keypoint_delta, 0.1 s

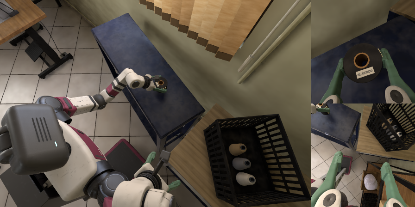R 19 574 -3, 34 90 27, 66 -2 -75, 100. L 27 902 486, 72 64 25, 32 0 -95, 86. Camera 1915, -1 93 37, 100 1 0

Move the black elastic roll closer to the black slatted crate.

R500500500499500499499500499 L530500473491498492521499467
